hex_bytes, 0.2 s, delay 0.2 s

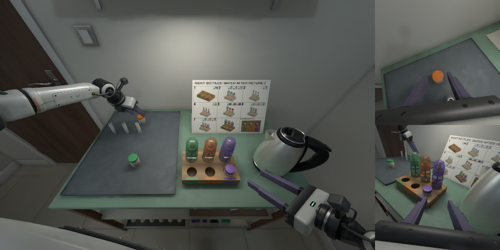R 262 467 195, -47 47 75, 85 1 53, 63. L -291 460 575, 14 87 48, 96 0 -27, 60. Base. Head 12 44. Camera 557, 0 69 72, 100 0 0

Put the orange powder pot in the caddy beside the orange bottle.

80080080080080080081C7F380283480080080087E800800800800800
